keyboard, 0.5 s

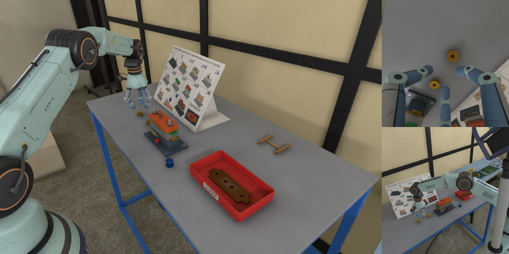R -251 495 995, 0 100 0, 83 0 56, 45, tips 0 -34 147, 25 14 147, -25 14 147. Base. Camera 568, -2 53 85, 100 4 0

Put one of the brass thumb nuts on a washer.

> a13 f17 w20 x10 thumb 0 1 0 middle 1 0 0
